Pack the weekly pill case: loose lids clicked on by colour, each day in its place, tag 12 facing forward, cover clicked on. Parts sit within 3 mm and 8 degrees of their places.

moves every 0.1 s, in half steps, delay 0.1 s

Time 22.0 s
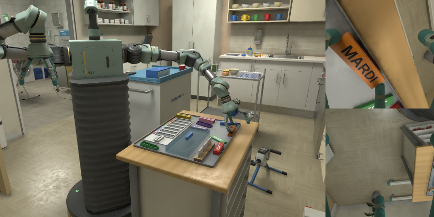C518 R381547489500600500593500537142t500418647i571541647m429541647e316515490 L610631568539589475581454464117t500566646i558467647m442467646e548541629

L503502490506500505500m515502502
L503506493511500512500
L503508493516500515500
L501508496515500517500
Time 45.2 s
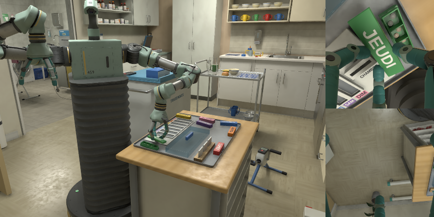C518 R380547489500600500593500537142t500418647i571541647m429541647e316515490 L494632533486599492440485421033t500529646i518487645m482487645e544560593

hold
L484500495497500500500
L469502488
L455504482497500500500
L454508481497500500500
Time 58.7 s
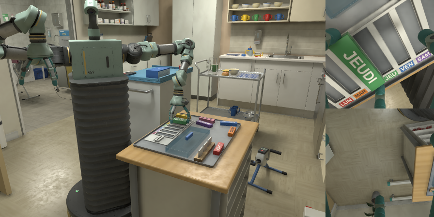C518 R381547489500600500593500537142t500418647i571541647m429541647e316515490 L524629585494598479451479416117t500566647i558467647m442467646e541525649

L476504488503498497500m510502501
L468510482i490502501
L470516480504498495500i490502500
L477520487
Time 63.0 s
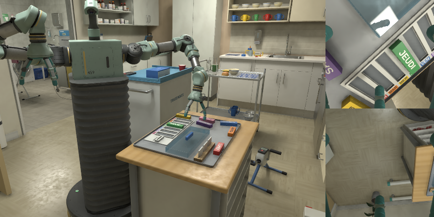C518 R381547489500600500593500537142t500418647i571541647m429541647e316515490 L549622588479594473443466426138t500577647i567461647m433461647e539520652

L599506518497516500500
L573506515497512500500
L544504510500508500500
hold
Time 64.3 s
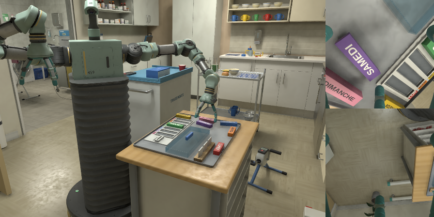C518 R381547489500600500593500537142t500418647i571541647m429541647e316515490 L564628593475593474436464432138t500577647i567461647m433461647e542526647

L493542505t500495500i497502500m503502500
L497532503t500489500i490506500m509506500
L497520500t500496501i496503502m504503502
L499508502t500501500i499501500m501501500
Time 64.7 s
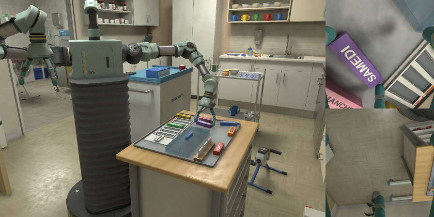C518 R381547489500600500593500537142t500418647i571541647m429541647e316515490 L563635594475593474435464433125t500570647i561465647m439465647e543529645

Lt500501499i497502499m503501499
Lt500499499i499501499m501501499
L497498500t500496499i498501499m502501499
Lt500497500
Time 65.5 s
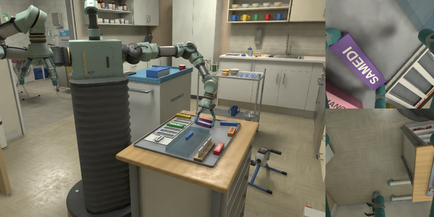C518 R381547489500600500593500537142t500418647i571541647m429541647e316515490 L563636594475593474435464433116t500565648i558468647m441468647e543530645

L497470500
L491454495501498498500
L480444484503496497500
L459448464504492495500t500506498i499496499m501497499
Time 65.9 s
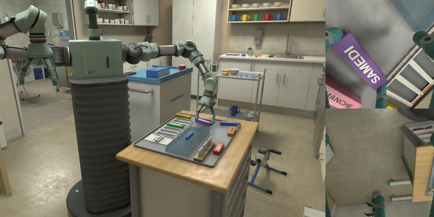C518 R381547489500600500593500537142t500418647i571541647m429541647e316515490 L563632594476594474436465432111t500560648i558470647m441470647e543528646

L439458448505490494500m502496499
L421476436505486494500i499496499m502496499
L409488431505484491500m503497500
L396496431505484491500t500501500i497499500m504499500
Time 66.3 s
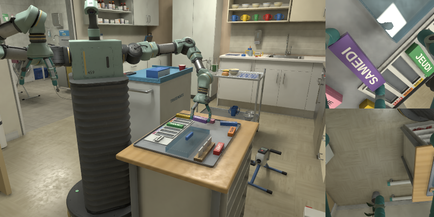C518 R381547489500600500593500537142t500418647i571541647m429541647e316515490 L553626585481595476439469427119t500565646i559466646m441466646e542523648

L386498434505484491500
L380500439505482491500i496500500
L375504442505482491500
L371508447505482491500i495501501m504501501
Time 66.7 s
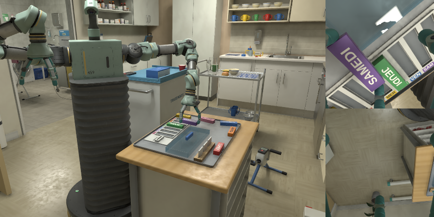C518 R381547489500600500593500537142t500418647i571541647m429541647e316515490 L535626575488597478444475421120t500566646i559465646m441465646e543526645

L374510452503484493500i495502501m505502501
L398510464502486494500
L428506475501490496500i495502501
L460502486i494502501m506502501
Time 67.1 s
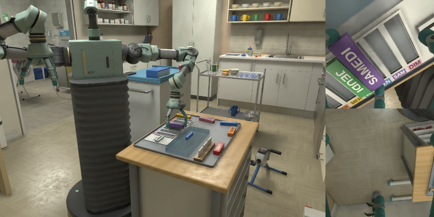C518 R381547489500600500593500537142t500418647i571541647m429541647e316515490 L516628568493598479450479416119t500566646i559466646m441466646e546537638

L481500495
Li494502501m506502501
Lm507502501
Li493502501
Lm507502501
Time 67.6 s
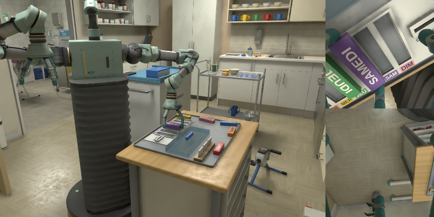C518 R381547489500600500593500537142t500418647i571541647m429541647e316515490 L513629566494598479451479415118t500566646i559467646m441466646e546541635

L494500498501500498500m507503501
L485502490503498497500i492502501e503522474
L475508483505498497500m508502501e504536460
L469512478507498495500
L472518480
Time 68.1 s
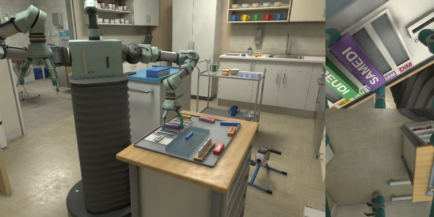C518 R381547489500600500593500537142t500418647i571541647m429541647e316515490 L511629565496598480451481415118t500566646i558467646m441467646e547544632

L480522489504500495500
L490520497i491502502m509501502
L496514502
L496506502m510501502
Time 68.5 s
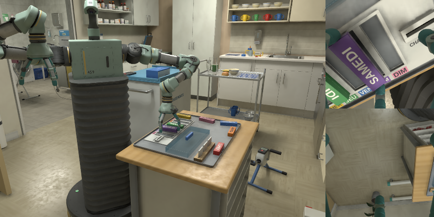C518 R381547489500600500593500537142t500418647i571541647m429541647e316515490 L508633562498599483451484414118t500566646i558467646m441467646e547550626

L491502498
L488500498497500503500
L492500501494500508500
L499500504488500511500i490502501m510501501
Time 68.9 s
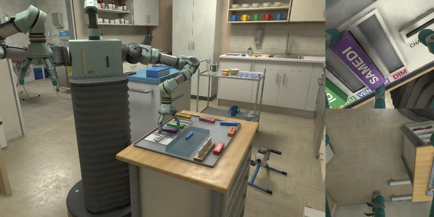C518 R381547489500600500593500537142t500418647i571541647m429541647e316515490 L507634562498598483451484414117t500566646i558467647m442467647e547551626

L505500507485500516500
L507502508485500516500m510503500
L507502508486500514500i489502500
L503502505490500510500
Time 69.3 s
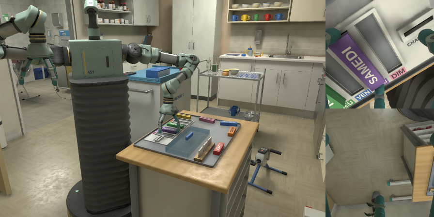C518 R381547489500600500593500537142t500418647i571541647m429541647e316515490 L507635563490597476453474416118t500566646i559467647m442466647e547547630

hold
Li489501501
Li489501501m511502501
hold
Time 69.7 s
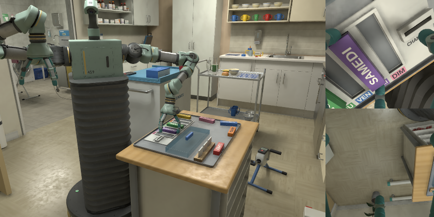C518 R381547489500600500593500537142t500418647i571541647m429541647e316515490 L507635563486595472454469417117t500566646i558467646m442467646e546545633

Lm512503501
Lt500504500i492499502m508500502
Lt500508500i496496502m504498503
Li497495502m503497503
L497500500500500500500i498496502m502497502
Li499497501m501497501
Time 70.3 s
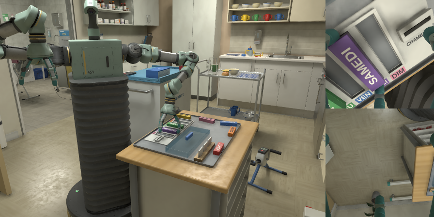C518 R380547489500600500593500537142t500418647i571541647m429541647e316515490 L507635563486595472454469417125t500574646i559464647m441465648e546545633

L499500502i500498500
Li500499500m499498500
Li501499500m499498500
Li502499500m498498499
Li502499499m498498499
L499498502i503500499m498498499
L497486500m498499499
L498472499m498499499
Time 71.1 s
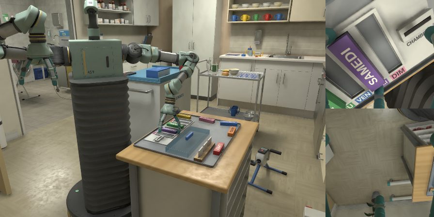C518 R380547489500600500593500537142t500418647i571541647m429541647e316515490 L507635563486595472454469417131t500574646i562462647m438462647e546545633

L502452501i501501499m498501499
L509440505t500503500i503499499m496500499
L533438514500502500500i503499500m497500500
L561444526499504502500t500502500
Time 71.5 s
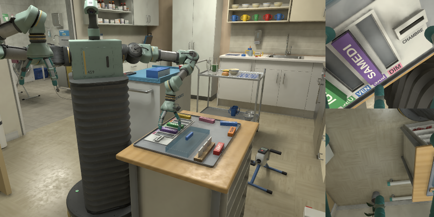C518 R381547489500600500593500537142t500418647i571541647m429541647e316515490 L508629563486595472454469417133t500575646i564462646m436462646e546542634

L592462539499504502500
L613478551499506502500
L623490558499506502500
L624494562497506500500e480452538
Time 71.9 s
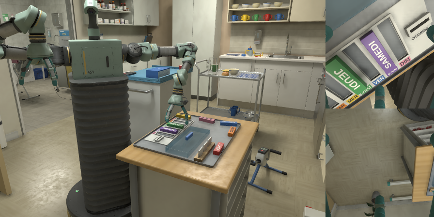C518 R380547489500600500593500537142t500418647i571541647m429541647e316515490 L520622568485595472452468418138t500577646i566461647m433462647e544529642

L620494564497506500500
L614494566497508500500
L608494570499508502500
L603496573499508502500
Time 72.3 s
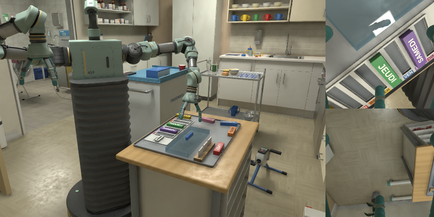C518 R381547489500600500593500537142t500418647i571541647m429541647e316515490 L541622578483594472449467420138t500577646i566461647m433462647e541521648

L597496574499508502500
L590496576497508500500
L585498579497508500500
L581500581497508500500
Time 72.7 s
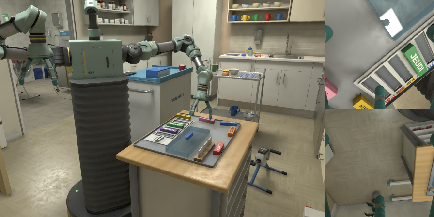C518 R381547489500600500593500537142t500418647i571541647m429541647e316515490 L558622590481594472447466423138t500577646i566461647m433462647e540520651

L572504582
L563508577500506500500
L548508562500506500500
L532506544
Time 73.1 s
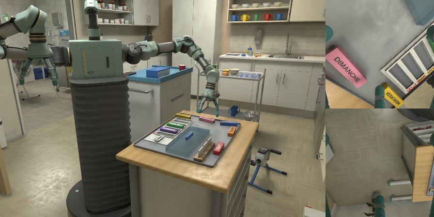C518 R381547489500600500593500537142t500418647i571541647m429541647e316515490 L571623603479594472444465425138t500577646i566461647m433462647e540521651

L515504525
L506500512
hold
hold
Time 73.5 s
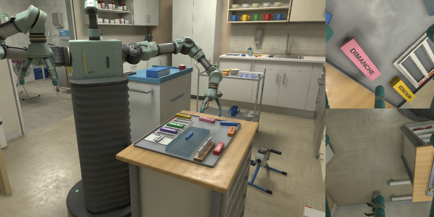C518 R381547489500600500593500537142t500418647i571541647m429541647e316515490 L575624609478593472443464426138t500577646i566461647m433462647e540523651

L486508511
L475520518
L472534521
L477540515
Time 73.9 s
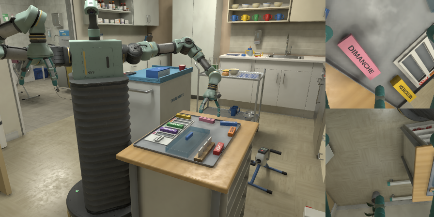C518 R381547489500600500593500537142t500418647i571541647m429541647e316515490 L573626610478594472443465426138t500577646i566461647m433462647e540523651

L487542510
L493540505t500494500i497502500m504502500
L496532502500502500500t500493500i491506500m510505500
L497520500m509505500
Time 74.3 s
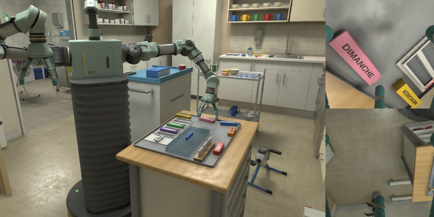C518 R381547489500600500593500537142t500418647i571541647m429541647e316515490 L571633612478594472443465426133t500574646i565462647m435463647e541526650

L499510502i497502500m504502500
Lt500499500i501499500m499500500
L497500500t500499500
Lt500497500
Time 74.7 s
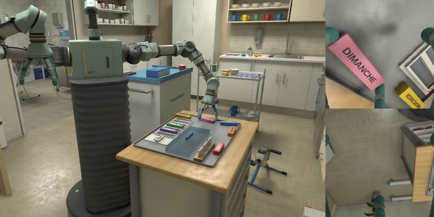C518 R381547489500600500593500537142t500418647i571541647m429541647e316515490 L571636612478593472442464427123t500570646i561465647m440466647e542528648

Lt500499500i497501500m503501500
Lt500496501i492505501m508504501
Lt500500501i499500500m501500500
L497494500t500496501i496502501m505502501
L497482500t500494501i491504502m510505502
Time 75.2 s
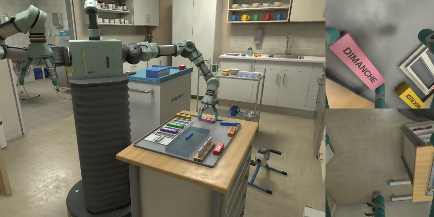C518 R381547489500600500593500537142t500418647i571541647m429541647e316515490 L571636612478593472442464427119t500567647i560466647m441467647e542528648

L497468500t500491501i487507502m513507502
L495452491
L488440477500498500500
L478438451501496498500
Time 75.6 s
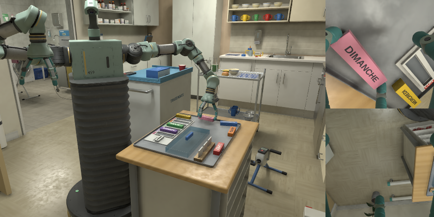C518 R381547489500600500593500537142t500418647i571541647m429541647e316515490 L571631611478593472442465426110t500558648i559470648m443471648e541525650

L465442425503494497500e491472511
L454460408502494494500t500508498i498497499m500495499
L444478401503494493500i498496498
L436490401502494494500i497495498m500494498
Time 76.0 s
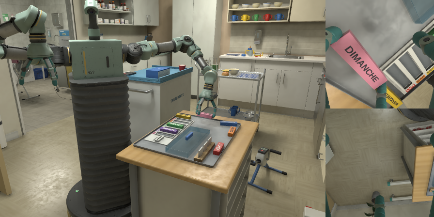C518 R381547489500600500593500537142t500418647i571541647m429541647e316515490 L565623599481594473444467424114t500561648i559469647m442469647e539520652

L429496404504494495500m502496499
L422498409504492495500
L416498413504492495500i497500501m504500500
L409498418504492495500i496501501
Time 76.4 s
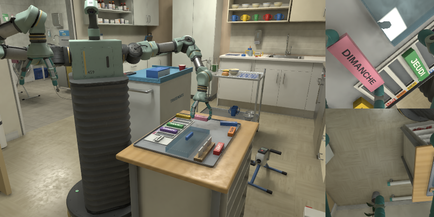C518 R381547489500600500593500537142t500418647i571541647m429541647e316515490 L554623584484596475445471422120t500566646i559465645m440464645e541521649

L404498422502492494500m505502501
L397498427504492495500i495502501
L392500430503492493500m505503501
L385504435505492494500i495503501m505503501
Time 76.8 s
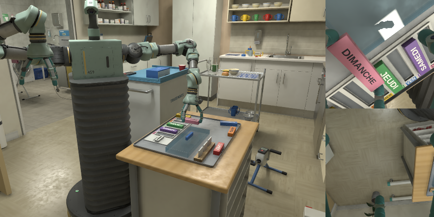C518 R381547489500600500593500537142t500418647i571541647m429541647e316515490 L538623571488596477448474419119t500566646i559465646m441465646e544526644

L380512439503494493500i495503502m505503502
L376518443502494494500i494503502m506502502
L380522448502494494500
L401520463503494497500e506586430
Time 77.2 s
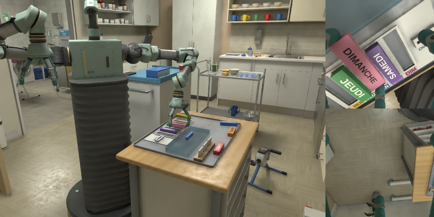C518 R381547489500600500593500537142t500418647i571541647m429541647e316515490 L519626561492597479450478417118t500566646i559467647m441467647e546539635

L429514476i494501501m507502501
L460506488501498498500
Li493501501
Lm508502501
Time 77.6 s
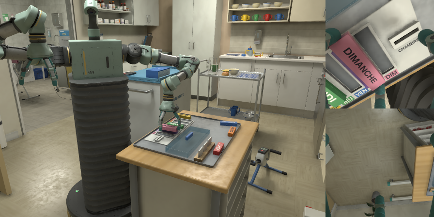C518 R380547489500600500593500537142t500418647i571541647m429541647e316515490 L507628557494598480451479415118t500566646i559467647m441467647e547550626

hold
hold
L491500492503498500500i492501500
L483504486503496500500
L475506480506494499500m509502500
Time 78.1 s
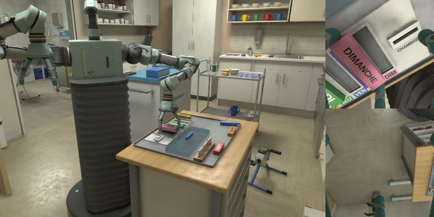C518 R381547489500600500593500537142t500418647i571541647m429541647e316515490 L507629557494598480451480415117t500566646i558467647m442467647e547551625

L475510480506494499500i492501501
L481514485506496499500i491501501
L488518493
L496518499m509501501
